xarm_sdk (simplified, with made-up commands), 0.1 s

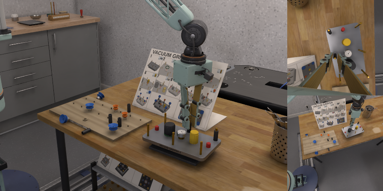R 930 434 96, 0 0 -100, -26 -97 0, 22. Base. Camera 1532 -524 650, -61 70 -37, 75 66 0
arm.set_servo_cartesian([930.3, 433.9, 95.5, -180.0, 0.0, -15.1])
arm.set_gripper_position(104)
base.move(0.0, 0.0, 0.0)

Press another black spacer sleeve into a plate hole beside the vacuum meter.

arm.set_servo_cartesian([930.4, 434.0, 95.5, -179.9, -0.1, -15.1])
arm.set_gripper_position(126)
base.move(0.0, -0.1, 0.0)
